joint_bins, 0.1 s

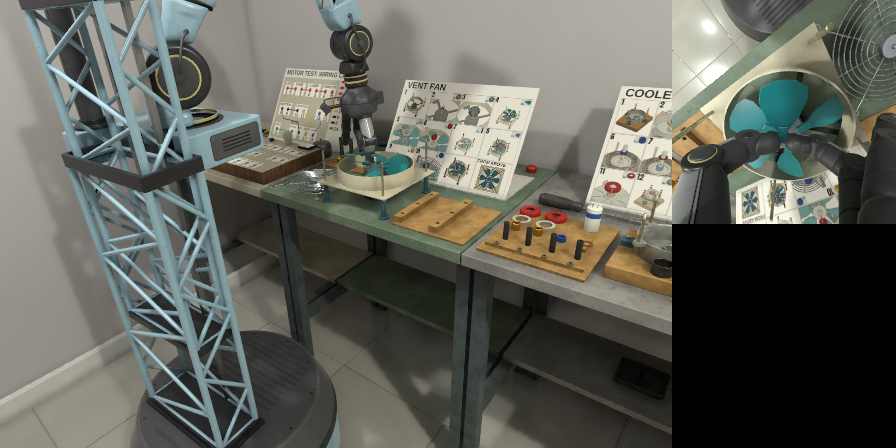R joints 32 22 1 140 -8 14 -73, 426 -233 939, 5 -6 -100, 65 76 -2, 5, tips 0 -16 158, 30 116 164, 0 12 160, -30 117 164. Torso joints 555. Camera -541 -923 1322, 68 58 -45, 61 -79 -8

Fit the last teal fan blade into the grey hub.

129 130 129 128 127 126 125 1 128 128 128 128 128 128 128 128 128 128 128 128 128
